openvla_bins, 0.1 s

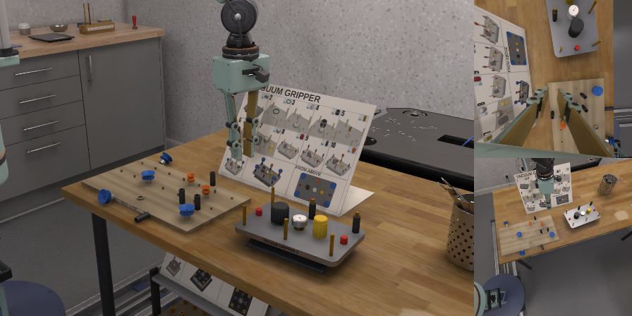R 14 -23 1383, 2 93 36, -81 23 -54, 26. Base. Camera 650, 0 -93 -37

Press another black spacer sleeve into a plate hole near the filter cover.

117 125 140 128 128 128 38 128 128 128
